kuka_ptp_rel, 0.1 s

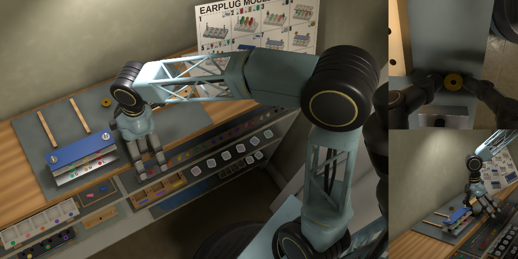R joints 14 16 30 113 -10 53 -142, 603 113 33, 0 0 -100, -96 29 0, 29, tips 0 -28 176, 30 125 157, 0 24 178, -30 121 160. Torso joints 260. Camera 187 508 1108, 26 -44 -86, -74 -66 12

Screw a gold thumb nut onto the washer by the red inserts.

PTP_REL {A1 0.05, A2 -0.19, A3 0.05, A4 -0.06, A5 0.12, A6 0.21, A7 -0.08}
GRIP(7.4)
SET_thumb({thumb_x 0.0, thumb_y 9.7, thumb_z -3.1})
SET_index({index_x 0.0, index_y -2.1, index_z 1.6})
SET_middle({middle_x 0.0, middle_y -12.9, middle_z -5.7})
SET_ring({ring_x 0.0, ring_y -3.7, ring_z 3.2})
